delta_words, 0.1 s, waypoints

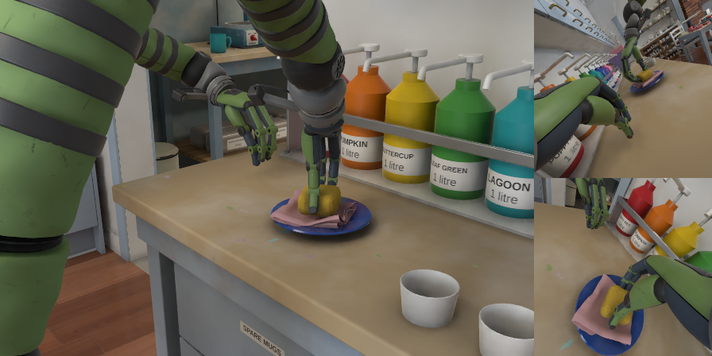R 77 327 837, 0 100 1, 33 -1 94, 53, tips 15 7 146, 23 74 144, 6 76 144. L -21 334 1075, 34 88 -34, -62 48 62, 11, tips 15 -28 146, 23 -54 144, 6 -54 143. Camera 1234, 0 33 94, 100 1 0

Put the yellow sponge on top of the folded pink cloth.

R down 5 tipaway 0 close 15t500504500i500498500m500498499 L right 1 near 1 open 1t500500500i500500500m500500500
